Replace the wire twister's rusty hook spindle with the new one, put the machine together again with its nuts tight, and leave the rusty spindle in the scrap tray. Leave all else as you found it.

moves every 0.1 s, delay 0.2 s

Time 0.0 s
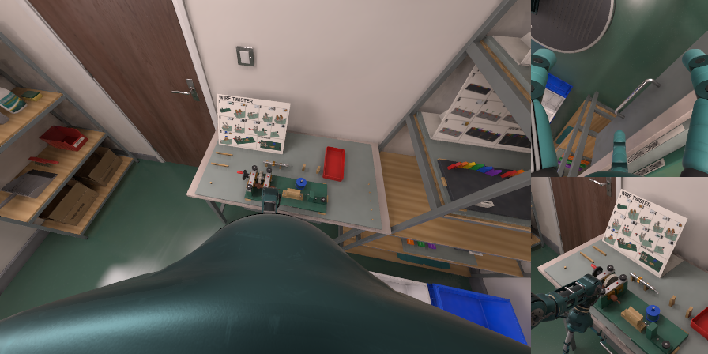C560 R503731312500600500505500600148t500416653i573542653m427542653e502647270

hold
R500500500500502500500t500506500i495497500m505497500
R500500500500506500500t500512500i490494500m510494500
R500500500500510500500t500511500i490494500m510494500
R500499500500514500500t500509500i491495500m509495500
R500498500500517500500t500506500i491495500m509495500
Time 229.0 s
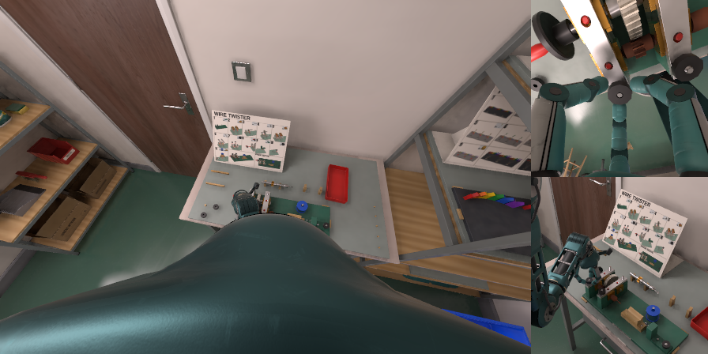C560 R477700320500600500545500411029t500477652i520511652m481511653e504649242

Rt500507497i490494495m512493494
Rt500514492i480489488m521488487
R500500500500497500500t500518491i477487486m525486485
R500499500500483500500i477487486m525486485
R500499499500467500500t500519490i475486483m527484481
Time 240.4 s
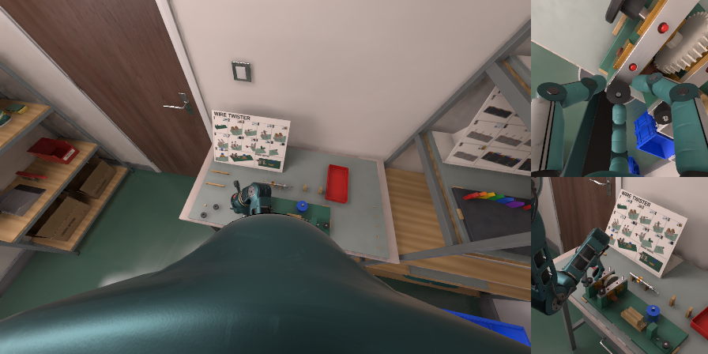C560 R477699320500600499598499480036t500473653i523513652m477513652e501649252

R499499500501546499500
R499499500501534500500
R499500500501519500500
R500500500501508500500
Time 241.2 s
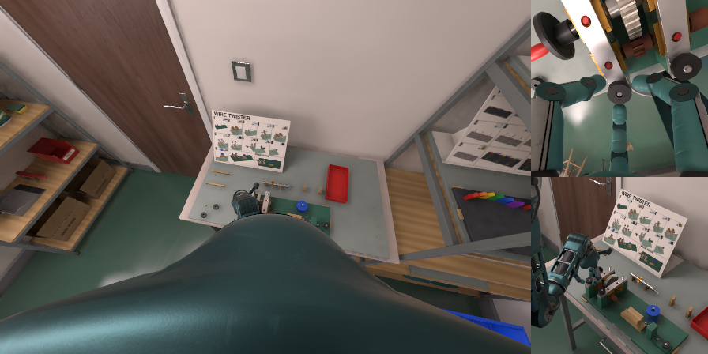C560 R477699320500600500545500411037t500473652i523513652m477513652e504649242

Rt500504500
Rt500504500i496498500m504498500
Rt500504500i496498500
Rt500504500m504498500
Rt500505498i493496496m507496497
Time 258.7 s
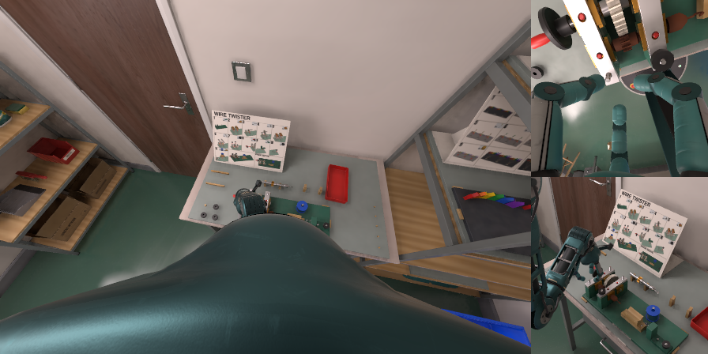C560 R482691318499600500547500412039t500472652i524514652m476514652e504649240

R525506498500515499500
R520510498500513499500
R515512498500509499500
R508513499500505500500
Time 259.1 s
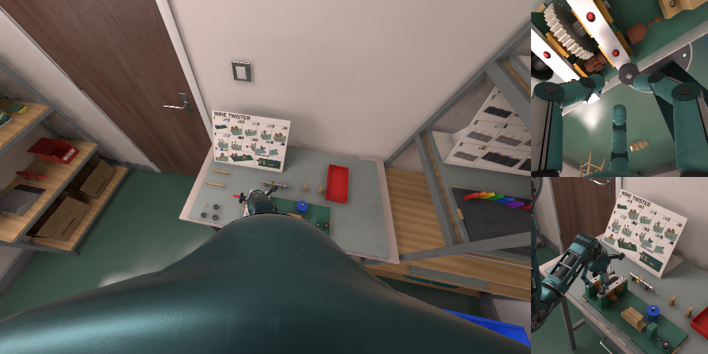C560 R493693317500600500526500403039t500472652i524514652m476514652e503648236

R503512500
R500510500
R499508500
R499505500
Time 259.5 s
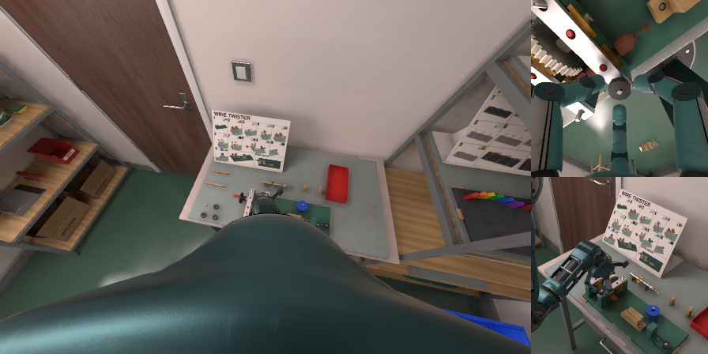C560 R497698317500600500519500402039t500472652i524514652m476514652e502648234

hold
hold
R501500500
Rt500502500i499499500m501499500
Rt500508500i494496500m506497500
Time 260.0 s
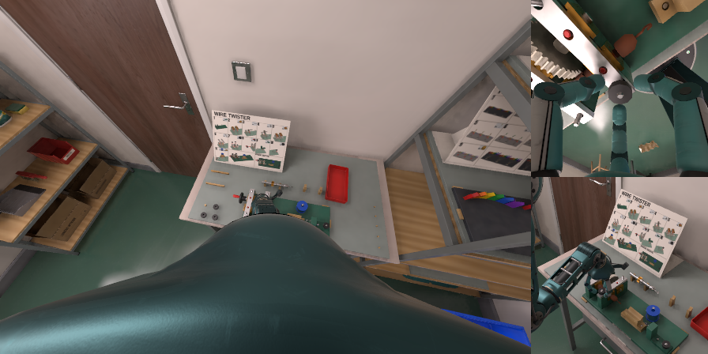C560 R496700317500600500519500402039t500472652i524514652m476514652e502648234

Rt500506500i496497500m504498500
Rt500509497i488493496m511493496
Rt500501500i499500500m500500501
Rt500501501i502501501m498501501
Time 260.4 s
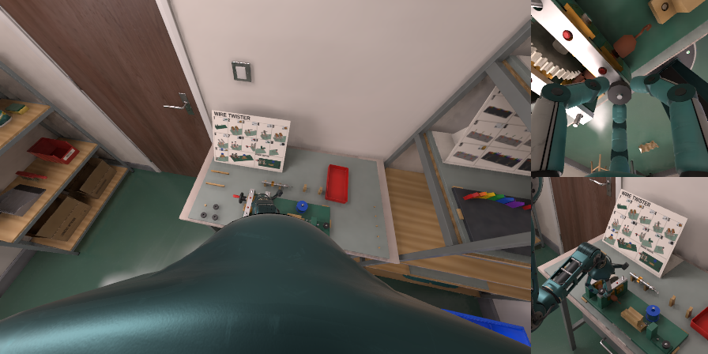C560 R497700317500600500519500402029t500478652i520511652m480512652e502648234

Rt500512495i485491492m516491492
Rt500526485i468482477m532481477
R500500500500499500500t500533477i460477465m540477465
R500499501500492500500i462478467m539478467
R500499501500483500500
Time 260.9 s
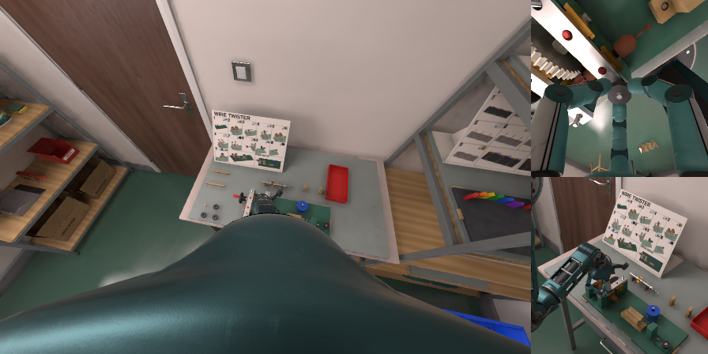C560 R497700317500600500519500402023t500481651i517510651m482510651e502648234

R500499501500470500500
R500499500500459500500
R500499500500454500500
R501499500500452500500
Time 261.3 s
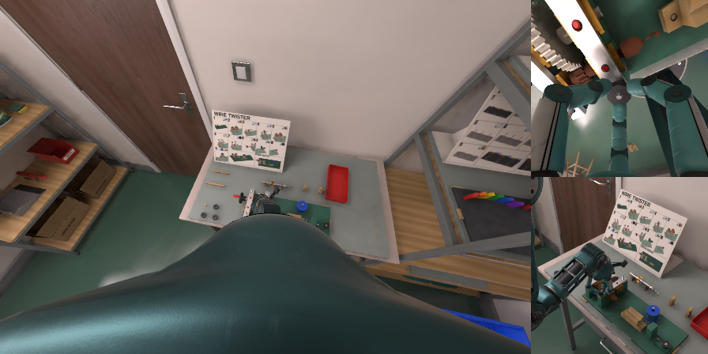C560 R497701317500600500543500410021t500481651i516509650m483510651e501648235

R501499500500452500500
R501499500499453500500
R501499500499453500500
R501499500499456500500
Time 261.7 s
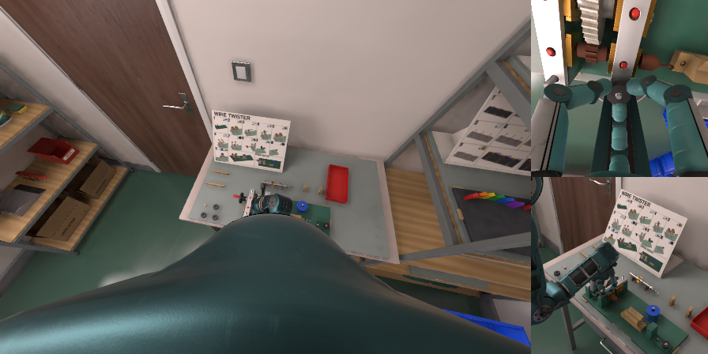C560 R497701317500600500591500459021t500481651i516509650m483510651e501649244

R501499500499472500500i464478468m537478468
hold
R501499500500499500500
hold
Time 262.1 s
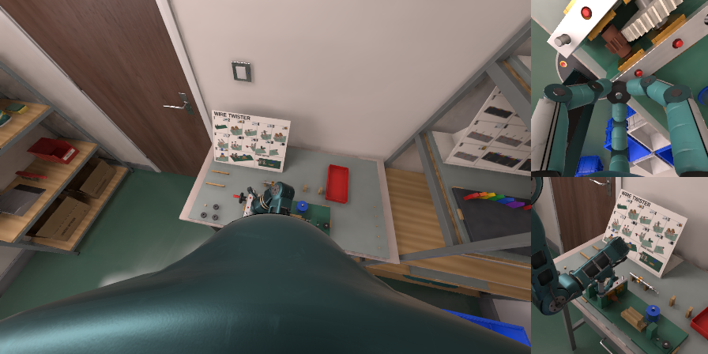C560 R496700316500600500599500517021t500481651i516509650m483510651e502649255

hold
Rt500526485i471482478m529482478
Rt500509496i489493495m511493495
Rt500499500i500500501m500500501
Rt500499500i501500500m499500500
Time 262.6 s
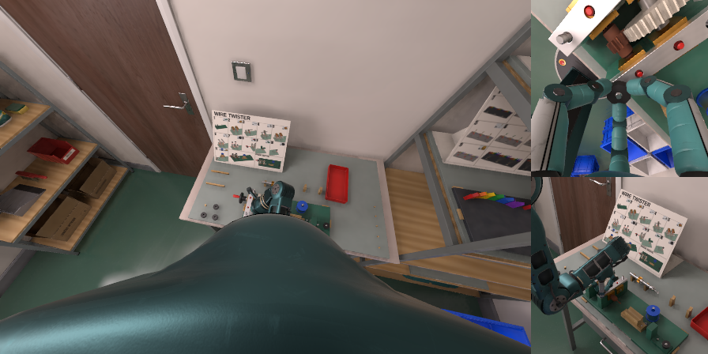C560 R497700317500600500598500518021t500481651i516509650m483510651e503649255

Rt500499499i501501499m499501499
Rt500499499i501501499m499501499
Rt500499499i502501499m498501499
hold
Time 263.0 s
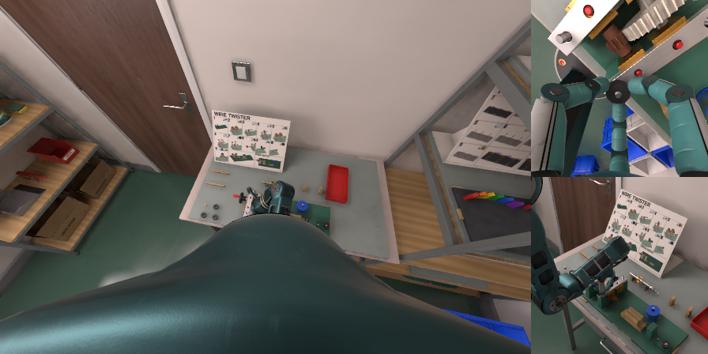C560 R497700317500600500598500518027t500477651i518510651m481511651e502649255

R500500500500503500500m499500500
R500500500500520500500
R500500499500539499500
R500499499500548499500
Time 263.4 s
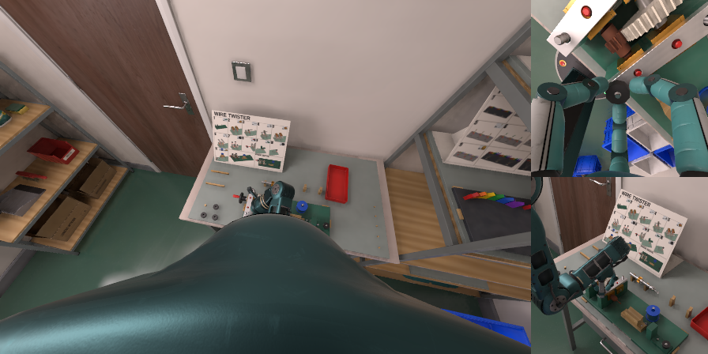C560 R497700317500600500599500512030t500476651i520511650m479512651e502649255

R500499500501549500500
R500500500501549500500
R500500499501549500500t500499501i502501501m499501501
R500500499501549500500t500498501m498501501
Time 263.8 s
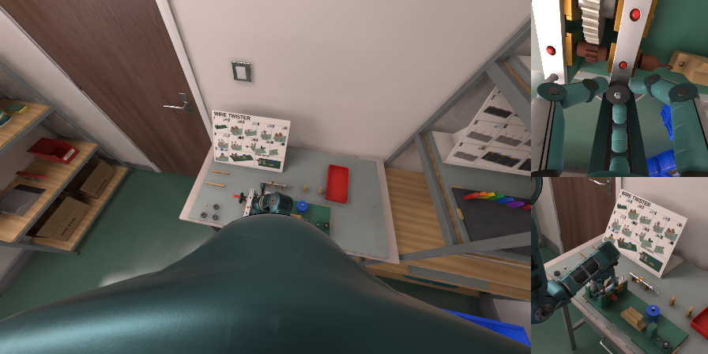C560 R497700317500600499584499445030t500476651i520511650m479512651e500649245

R500500500501546500500
R499500501501533500500t500498501i502501501
R499500500501519500500i502501501m499501501
R500500500500508499500
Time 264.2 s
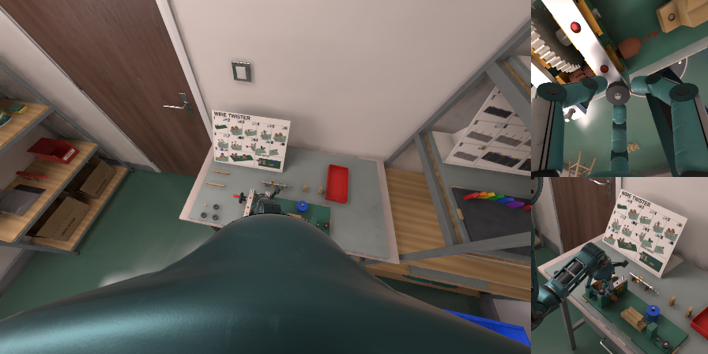C560 R497700317500600500530500404033t500475652i521512651m478513652e501648235

hold
R500500500
Rt500503500i499499501m503499500
Rt500505500i497498501m505497500
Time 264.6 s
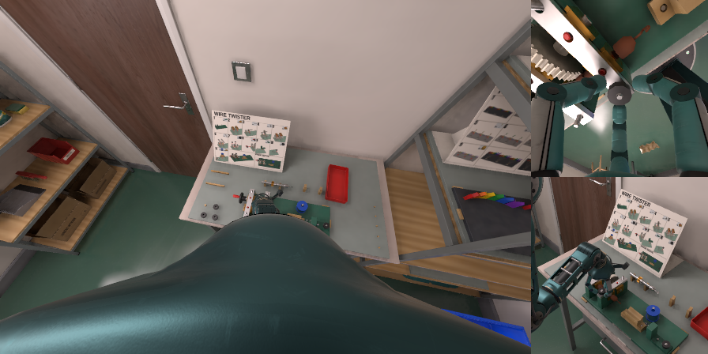C560 R497700317500600500519500402036t500474652i523513652m477513653e502648234

Rt500505500i496498500
Rt500505500i495497500m505497500
Rt500503499i495497498m506497498
Rt500512494i484490491m518490490
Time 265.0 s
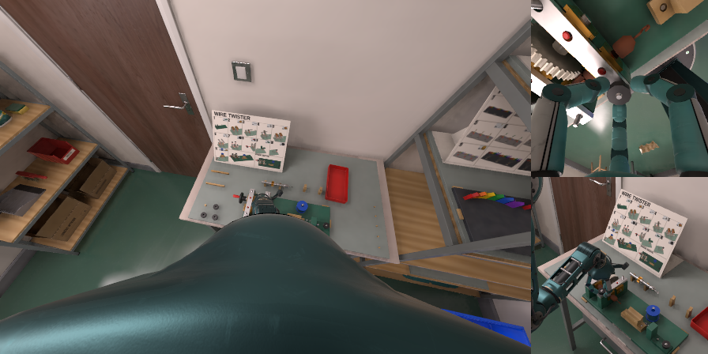C560 R497700317500600500519500402029t500478652i520512653m480512653e502648234

R500500500500497500500t500514492i482490489m520489488
R500500500500483500500t500515492i482490489m521488487
R500499500500468500500t500517491i479488487m523487485
R501499500500461500500t500522488i474485483m528484481
